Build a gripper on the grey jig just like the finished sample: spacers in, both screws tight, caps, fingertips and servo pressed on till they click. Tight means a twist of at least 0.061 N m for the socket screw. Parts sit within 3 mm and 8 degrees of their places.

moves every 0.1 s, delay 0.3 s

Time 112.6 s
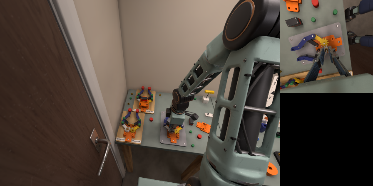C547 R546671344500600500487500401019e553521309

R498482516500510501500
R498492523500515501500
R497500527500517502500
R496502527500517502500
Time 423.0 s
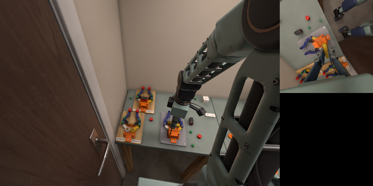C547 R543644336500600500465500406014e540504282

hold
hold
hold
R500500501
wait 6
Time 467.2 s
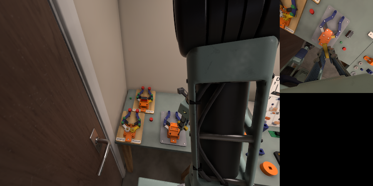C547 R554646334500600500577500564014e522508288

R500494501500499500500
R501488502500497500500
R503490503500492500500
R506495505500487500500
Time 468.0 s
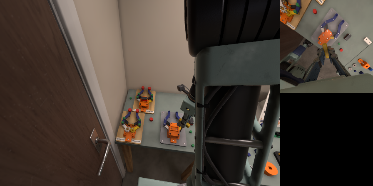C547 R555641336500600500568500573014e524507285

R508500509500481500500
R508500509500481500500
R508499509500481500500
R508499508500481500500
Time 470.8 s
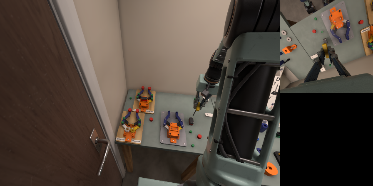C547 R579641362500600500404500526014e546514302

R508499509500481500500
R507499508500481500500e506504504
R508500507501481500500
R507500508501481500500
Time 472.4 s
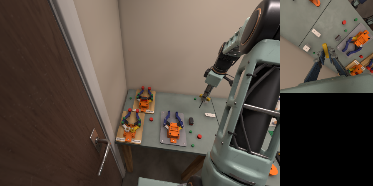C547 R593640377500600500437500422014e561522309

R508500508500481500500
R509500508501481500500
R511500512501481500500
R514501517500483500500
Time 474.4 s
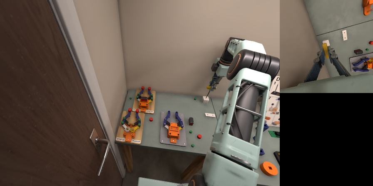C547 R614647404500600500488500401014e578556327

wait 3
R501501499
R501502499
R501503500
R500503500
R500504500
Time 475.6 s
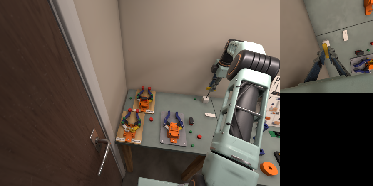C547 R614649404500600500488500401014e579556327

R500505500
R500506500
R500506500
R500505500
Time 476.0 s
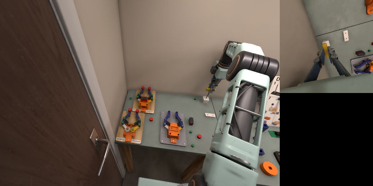C547 R614652404500600500488500401014e579557327

R500505500
R500505500
R500504500
R500502500
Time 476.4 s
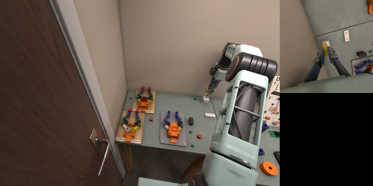C547 R614654404500600500488500401014e579558327

R500502500
R500502500
hold
hold
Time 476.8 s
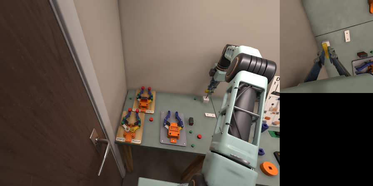C547 R614656404500600500488500401014e579559328

hold
R500500500500500500514
hold
hold
hold
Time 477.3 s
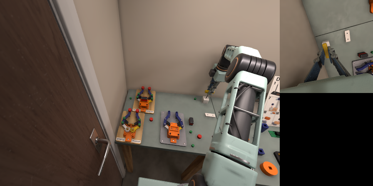C547 R614656404500600500488500401014e579559328

hold
hold
hold
hold
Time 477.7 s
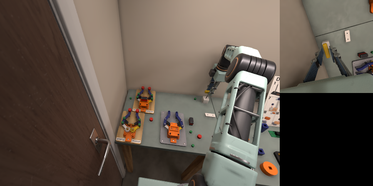C547 R614656404500600500488500401029e579559328

hold
hold
hold
R500494500
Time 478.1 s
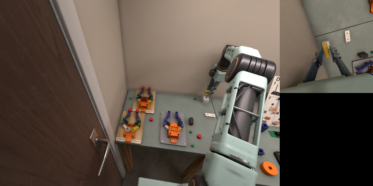C547 R614656404500600500488500401029e579559328

R500486500
R498479499500502501500
R495476498500506501503
R491482496500511501500
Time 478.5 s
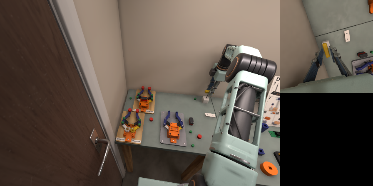C547 R614655404500600500488500401029e579559328

R487490496500516501500
R486496495500518502496e489485498
R486498494500517502495
R488499496501517502500
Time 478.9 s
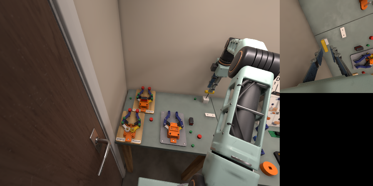C547 R612647403499600500479500402032e578553326

R489500497501517502500
R491501498500518501500
R493500499500518501500
R493501500501518502500
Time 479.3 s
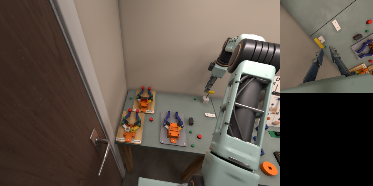C547 R606646401496600502451500413027e573547324

R494501500501517502503
R495501500501517501503
R496501501501517501503
R496501501502518501496
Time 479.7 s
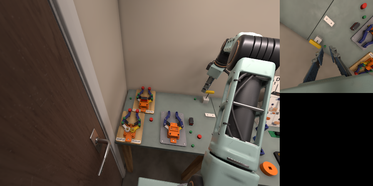C547 R603646400495600504431499427027e571544324

R496502501502518501500
R496502501501517500500
R497501502501517500505
R497501502502517501500
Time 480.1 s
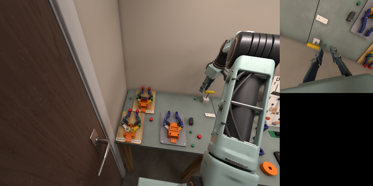C547 R601647400495600508413500451030e569541323

R496501501502517501500
R497502501502518500500
R497502502501518500500
R497502502501518500500
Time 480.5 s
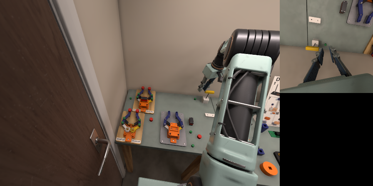C547 R599647401497599511403500475025e566539323

R497502502502517500500
R497501502502517500500
R497501502502517500500
R497502502501517499500
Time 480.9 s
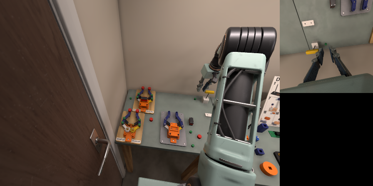C547 R598648402500599514400500502025e562538323

R498502502501518499500
R498502502502518499500
R497503502502517499500
R497503502501517499500
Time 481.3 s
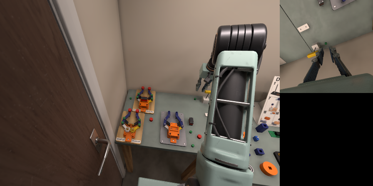C547 R597649403504599516404500528025e557537324

R497504502501518499503
R498504502501517499503
R498505502502517499497
R498507502502517499500
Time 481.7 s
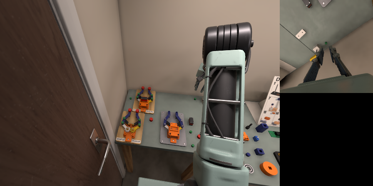C547 R596650403510598516415500553025e551538325

R499511502501517499500
R502520504500512499500
R504530505500506499500
R506535505
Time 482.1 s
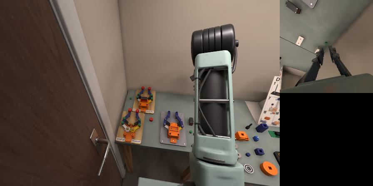C547 R595653404515598515432499573023e546540328

R506534505
R506530504e504523510
R504524504
R502518503
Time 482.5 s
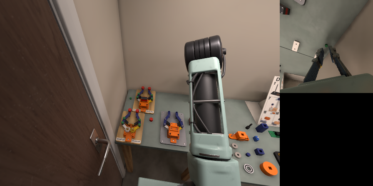C547 R597666406518598513439500579023e545549333

R502513502
R501507501
hold
R500500499
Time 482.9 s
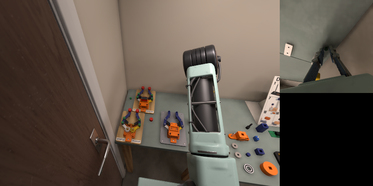C547 R598676408518598514439500579023e547557337

hold
hold
hold
R501500500
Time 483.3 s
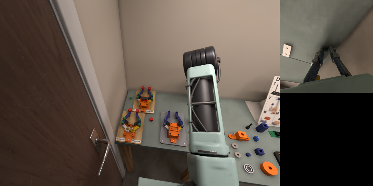C547 R598677408518597514438500579023e547559337

R501501500500501500485
hold
R500501500500500500500
R500500500
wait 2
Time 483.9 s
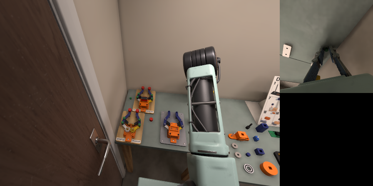C547 R599677408518597514439500579023e547559337

hold
hold
hold
R500500500500500500494
hold
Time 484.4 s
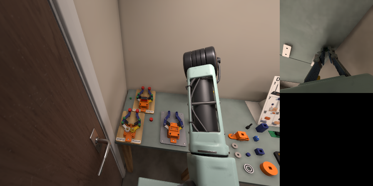C547 R599677408518597514439500579014e547559337

hold
R499494499
R498486498
R496477497
R493474494500498500500
R486475487500494500500
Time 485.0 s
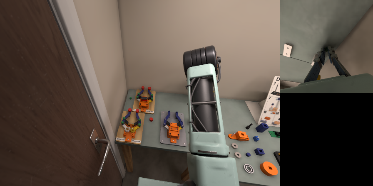C547 R598675407518597514439500579013e547558337

R480480480499489500500
R475486476499486500500
R472489474499484500500
R473491472499484501500
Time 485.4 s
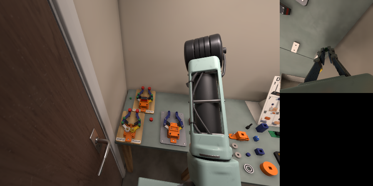C547 R594665403517597516434499575013e544548332

R474492471499485501500
R478495470499486500500
R480498468499486500500
R481500466499486501500
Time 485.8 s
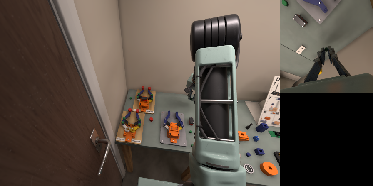C547 R584660393514597519420500560013e542533323

R481500466499487501500
R481500465500488500500
R482500466500488500500
R482501466499487501500
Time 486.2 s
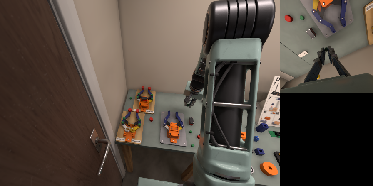C547 R574659377509597521408500538013e543523314

R483502469499488501500
R486507475499491500500
R491513484499494500500
R496515492
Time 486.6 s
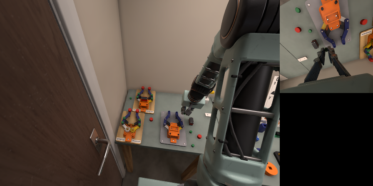C547 R566659362504597522402500520013e547516305

R499512498
R500507500500500501500
R500502500
hold
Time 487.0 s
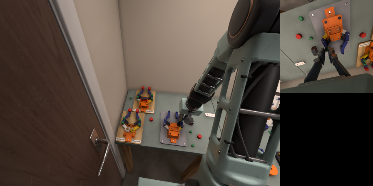C547 R563664356503598522401500513013e550516304

hold
hold
R500501500
R500501501
R500501501
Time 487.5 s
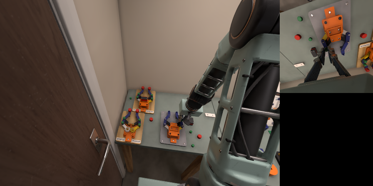C547 R562665356502597522401499513013e552517305

R500502500
R500502500
R501502500
R501502500
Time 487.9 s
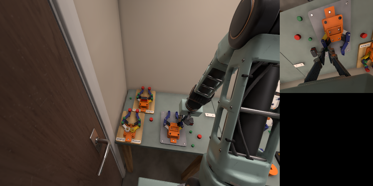C547 R562666356502598522401499513013e552517305

R500503500
R499503500
R499502500
R500502500
